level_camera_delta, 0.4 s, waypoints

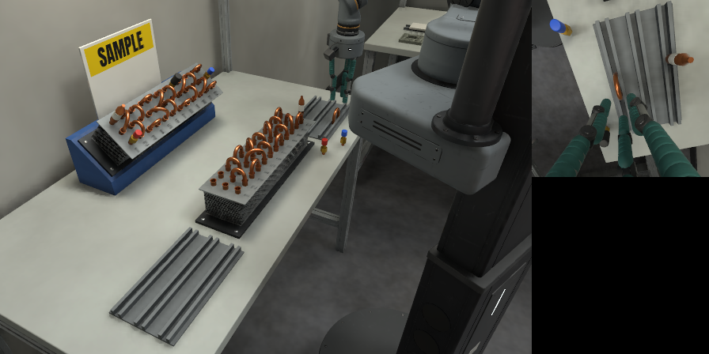R 235 591 1229, 0 100 0, -100 0 -4, 31. Base. Camera 678, 0 60 80, 100 0 0

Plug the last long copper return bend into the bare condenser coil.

R499534502500498500500 B500500500
